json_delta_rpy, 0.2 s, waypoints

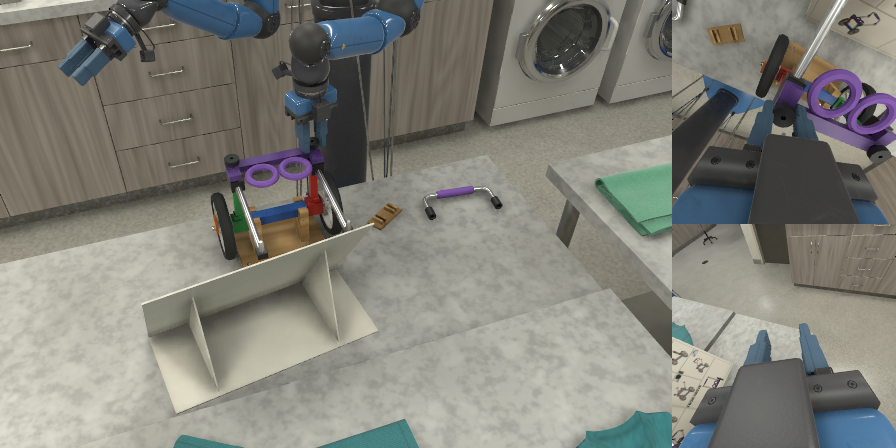R 412 -580 415, 61 -67 -42, -74 -67 0, 40. L 471 -128 261, -1 0 -100, 49 -87 0, 29. Base. Camera 1582 -189 1062, -73 7 -68, 10 100 0

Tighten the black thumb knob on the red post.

{"left": {"position": {"x": 0.1, "y": -0.1, "z": -0.3}, "rotation": {"roll": 0.1, "pitch": -0.5, "yaw": -25.5}, "grip": 0.26}}
